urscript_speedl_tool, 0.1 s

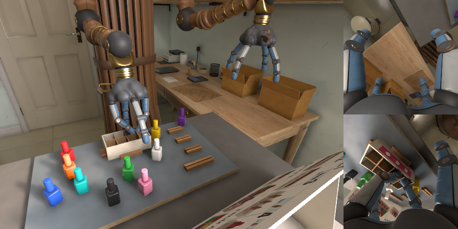R -121 376 560, 14 96 -25, 88 -1 47, 0, tips 0 -9 178, 119 0 176, 0 8 178, -116 0 176. L 335 227 793, 0 100 -1, -79 -1 -61, 195, tips 0 110 179, 110 0 179, 0 -110 179, -110 0 179. Camera 445, 1 49 87, 100 -2 0

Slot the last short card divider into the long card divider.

speedl(in_tool([0.000, 0.000, 0.000, 0.00, 0.00, 0.00]), a=5) # right
rq_move(255) # right
set_thumb([0.000, -0.025, 0.015]) # right
set_index([0.000, 0.000, 0.000]) # right
set_middle([0.000, 0.045, 0.025]) # right
set_ring([0.000, 0.000, 0.000]) # right
speedl(in_tool([0.000, 0.000, 0.000, 0.00, 0.00, 0.00]), a=5) # left
rq_move(0) # left
set_thumb([0.000, 0.000, 0.000]) # left
set_index([0.000, 0.000, 0.000]) # left
set_middle([0.000, 0.000, 0.000]) # left
set_ring([0.000, 0.000, 0.000]) # left
